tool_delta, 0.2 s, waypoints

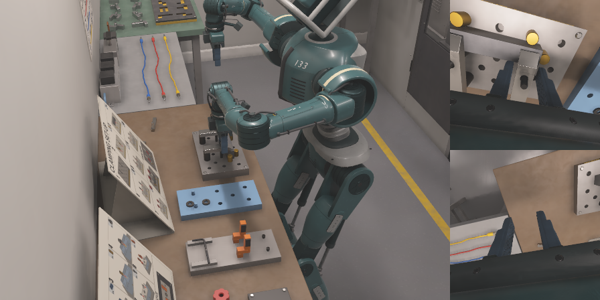R -60 881 1809, 0 100 0, 17 0 -99, 35. L -40 1034 1473, 0 100 0, 19 0 -98, 35. Base. Camera 1108, -2 58 81, 100 3 0

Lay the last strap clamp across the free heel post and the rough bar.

R500500500500500500500 L500501484500500500500
